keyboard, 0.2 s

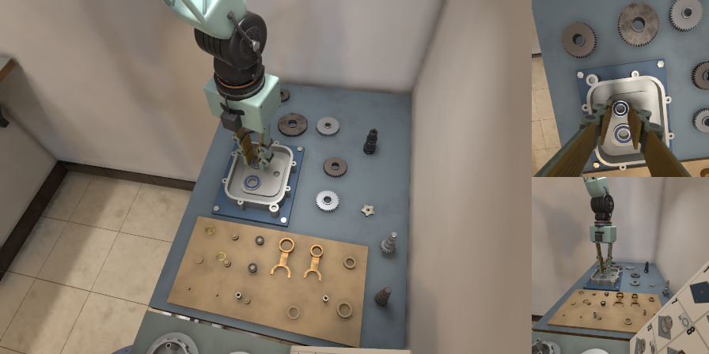R -89 674 479, 0 100 0, 88 0 -48, 30. Camera 733, -8 84 53, 100 10 0

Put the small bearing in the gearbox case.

> f3 x9
